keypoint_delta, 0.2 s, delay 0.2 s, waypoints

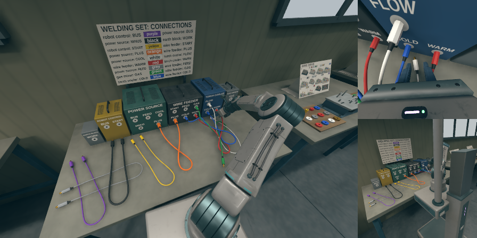R 272 630 732, -37 81 45, 77 0 64, 32. Base. Camera 681, 0 67 74, 100 0 0

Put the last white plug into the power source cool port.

R492516500500500500500500500 B500500500
